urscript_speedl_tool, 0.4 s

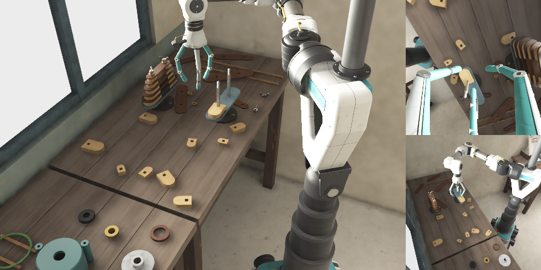R -45 837 1347, 0 100 -1, -18 1 98, 69, tips 0 -41 199, 36 20 200, -35 20 199. Base. Camera 1051, -2 63 78, 100 3 0

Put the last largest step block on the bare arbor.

speedl(in_tool([0.267, -0.053, -0.003, -0.01, 0.01, 1.42]), a=5)
rq_move(149)
set_thumb([0.000, -0.003, 0.000])
set_index([0.003, 0.003, 0.000])
set_middle([-0.003, 0.001, 0.000])
set_base([0.000, 0.000, 0.000])
